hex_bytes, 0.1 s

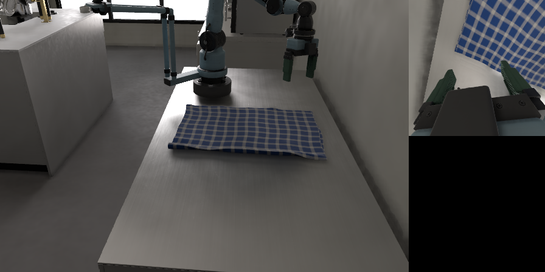R 320 399 1125, -1 100 -9, -87 -6 -49, 94. Camera 540, 0 49 87, 100 0 0

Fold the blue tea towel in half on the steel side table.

7D886378B8267CE83900E
